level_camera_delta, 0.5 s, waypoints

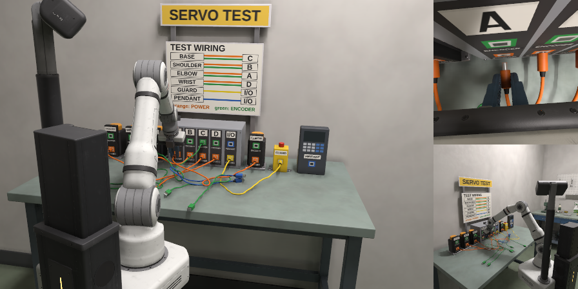R -179 497 1584, 7 91 40, 99 0 -17, 15. Base. Camera 557, 1 27 96, 100 -2 0

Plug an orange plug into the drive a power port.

R503500517500500500486 B500500500
